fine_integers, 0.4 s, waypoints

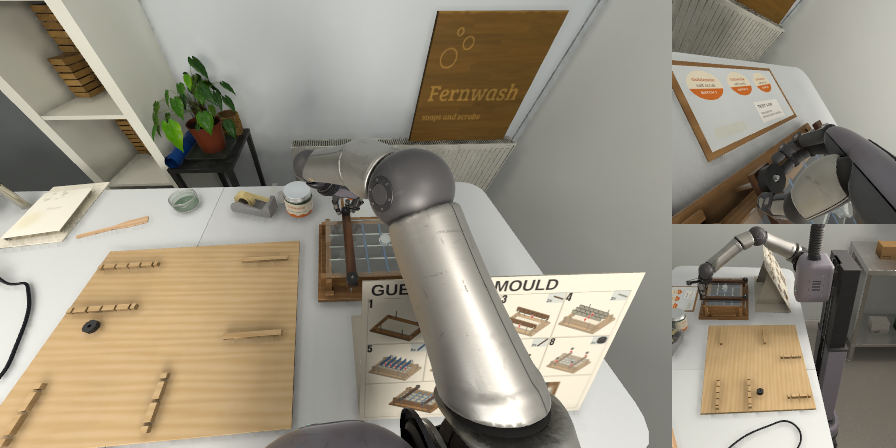R 585 -82 101, 0 -1 -100, 22 -98 0, 29, tips 10 18 104, 21 59 105, 5 59 105, -9 35 48. Base. Head -6 49. Camera 130 -8 562, 66 -6 -75, -10 -100 0
58529,-8241,10068,31183,3416,-73,2879,977,1790,10440,2067,5936,10528,469,5920,10522,-900,3535,4751,0,0,0,-983,8500

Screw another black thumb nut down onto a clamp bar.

58471,-8272,10114,27243,15510,-46,3701,1171,1436,10435,1967,6336,10528,467,6397,10513,-798,3373,5428,-5,-3,0,-983,8492
